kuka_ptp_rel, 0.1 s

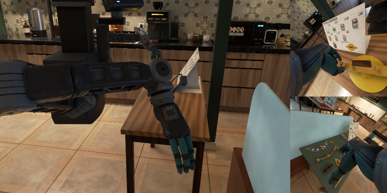R joints 30 118 -15 138 -97 90 -65, 362 -445 1054, 14 5 -99, 26 -96 -1, 96, tips 15 -12 123, 21 106 124, 4 106 125, -13 107 122. L joints 56 117 -63 92 90 -51 24, 353 762 994, 0 0 -100, -76 -64 0, 22, tips 21 -30 124, 24 -69 126, 5 -65 124, -10 -43 55. Torso joints 414. Base. Camera 262 -990 1438, 1 93 -38, 100 -1 0

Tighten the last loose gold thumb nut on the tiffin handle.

R: PTP_REL {A1 -0.04, A2 -0.02, A3 0.05, A4 -0.02, A5 0.00, A6 0.02, A7 0.00}
L: PTP_REL {A1 0.83, A2 2.40, A3 1.34, A4 2.64, A5 1.08, A6 -1.73, A7 0.02}
L: GRIP(36.9)
L: SET_thumb({thumb_x -2.3, thumb_y -0.4, thumb_z 0.8})
L: SET_index({index_x -0.2, index_y 2.8, index_z -0.3})
L: SET_middle({middle_x 1.1, middle_y 0.7, middle_z 0.4})
L: SET_ring({ring_x 0.0, ring_y 1.0, ring_z 3.0})
